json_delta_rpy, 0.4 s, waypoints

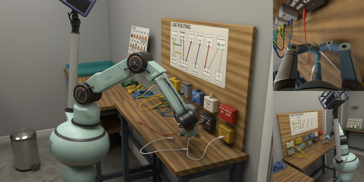R 449 -290 42, 45 63 -63, -36 -51 -78, 7, tips 0 -8 128, 13 3 132, -13 4 132. Base. Camera -290 -1508 714, 33 90 -29, 94 -35 -2

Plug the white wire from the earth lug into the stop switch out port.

{"arm": {"position": {"x": 0.7, "y": -0.4, "z": -7.1}, "rotation": {"roll": -2.0, "pitch": 1.5, "yaw": 0.0}, "grip": 0.00, "thumb": {"thumb_x": 0.0, "thumb_y": 0.2, "thumb_z": 0.4}, "index": {"index_x": -14.0, "index_y": -2.0, "index_z": -9.0}, "middle": {"middle_x": 13.0, "middle_y": -2.0, "middle_z": -9.0}}, "base": {"forward": 0.1, "left": 0.0, "turn_left": 0.0}}
